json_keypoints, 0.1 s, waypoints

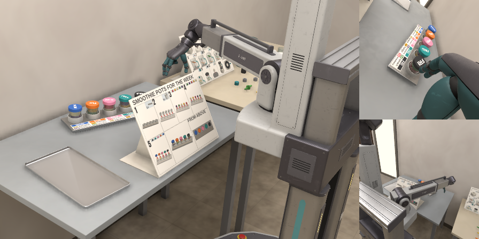R 649 -146 171, 0 -1 -100, 40 92 -1, 93, tips 15 -10 122, 24 104 119, 6 105 123, -9 32 79, -18 32 70. Base. Camera -546 1528 914, 51 -74 -44, -80 -59 6
{"arm": {"points": [648.6, -144.7, 290.9, 626.4, -197.5, 171.2, 672.0, -94.0, 170.6], "thumb": [14.8, -10.0, 121.9], "index": [23.7, 103.7, 119.0], "middle": [6.1, 105.2, 123.1], "ring": [-9.1, 31.6, 78.8], "little": [-17.9, 32.0, 70.1]}, "base": [0.0, 0.0, 0.000]}

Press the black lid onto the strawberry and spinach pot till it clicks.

{"done": true}
